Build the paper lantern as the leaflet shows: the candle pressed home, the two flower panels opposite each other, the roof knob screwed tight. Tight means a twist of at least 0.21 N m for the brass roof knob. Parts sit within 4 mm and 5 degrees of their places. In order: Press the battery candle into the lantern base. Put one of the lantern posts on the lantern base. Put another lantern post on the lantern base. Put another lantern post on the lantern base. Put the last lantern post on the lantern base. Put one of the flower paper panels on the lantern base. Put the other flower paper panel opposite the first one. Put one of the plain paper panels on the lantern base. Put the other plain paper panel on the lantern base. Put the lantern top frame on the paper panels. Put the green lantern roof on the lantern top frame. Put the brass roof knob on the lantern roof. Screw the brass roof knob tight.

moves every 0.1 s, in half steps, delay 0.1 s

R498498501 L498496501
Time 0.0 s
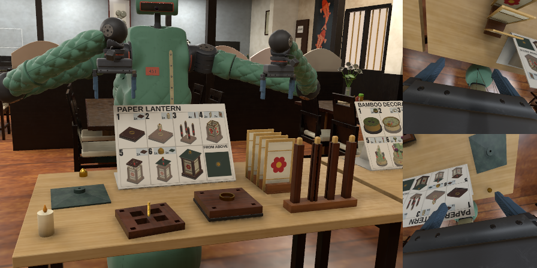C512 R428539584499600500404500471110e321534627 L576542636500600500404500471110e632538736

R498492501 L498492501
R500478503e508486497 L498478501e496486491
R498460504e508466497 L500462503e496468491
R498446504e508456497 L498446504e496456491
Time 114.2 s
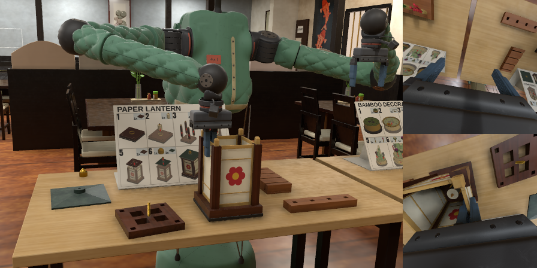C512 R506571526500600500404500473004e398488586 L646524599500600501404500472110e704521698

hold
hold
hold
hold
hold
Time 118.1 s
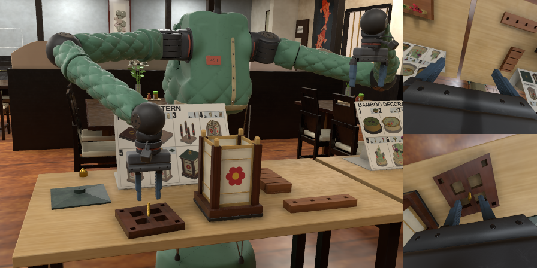C512 R465597504500600500404500472040e385499594 L646524598500600501404500472110e704521698

R501546504
R497528502
R498512504
hold
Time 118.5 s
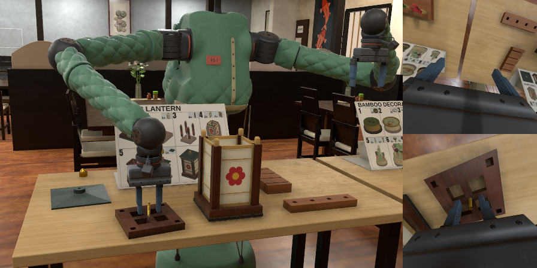C512 R465606504500600500404500471040e386503593 L646525598500600501404500472110e704521698

R500496503
R498496501500500500460
hold
hold
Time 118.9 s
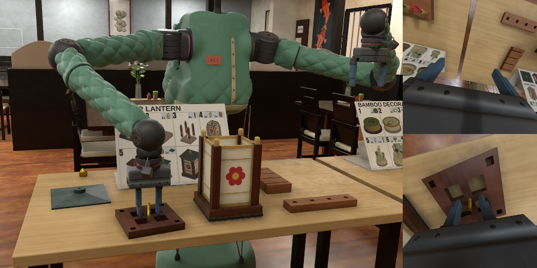C512 R465607505500600500404500471036e386503593 L646524598500600501404500472110e704521698

hold
hold
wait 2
R501486504
R504474505
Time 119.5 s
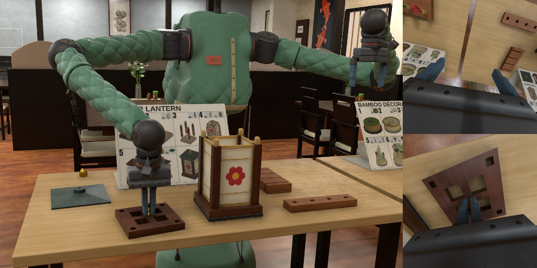C512 R465607505500600500404500471007e386503593 L646524598500600501404500472110e704521698

R505452504
R508430504
R516410508499502498500e505468494
R526398511500504500500e510462490
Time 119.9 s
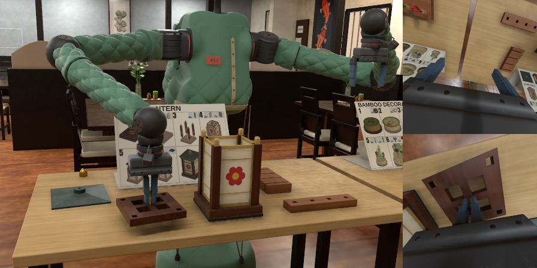C512 R466597505500600500404500471007e385500594 L646524598500600501404500472110e704521698

R530392513500504500500e513464490 Le496498488
R531392515500504500500e513470490
R531384512500504500500e516464488
R530396510500504500500e520468487 Le494510489
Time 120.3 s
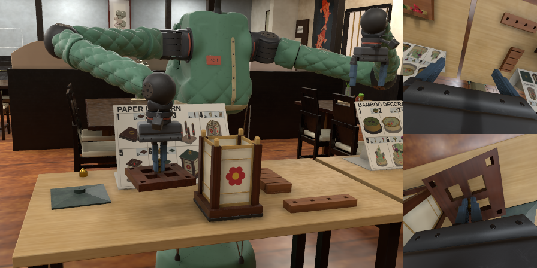C512 R473574507500600500403500474007e383491595 L646524598500600501404500472110e704520698

R536390511500504500500e524466485
R538392517500504500500e523464488
R549394526500504500500
R561406535500506500500
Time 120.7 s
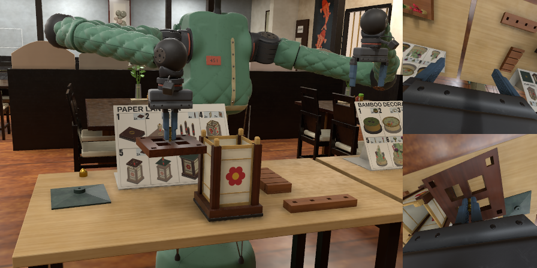C512 R480553510500600499403500477007e384483594 L646525598500600501404500472110e704521698

R576426538500506500500
R589448543502504499500
R596476546502504499500e566486461
R600494548500504500500
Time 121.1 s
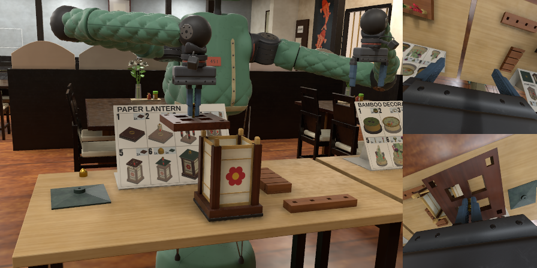C512 R497540518500600500402500481007e390477591 L646524599500600501404500472110e704521698

R597504550500504500500
R587508550500504500500
R567508540
R547510527500502500500
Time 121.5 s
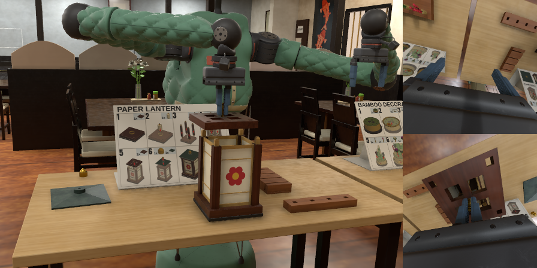C512 R516541528499600500401499484007e401475585 L647525598500600501404500472110e704521698

R525512517
R506510508
R495506504
R496502501
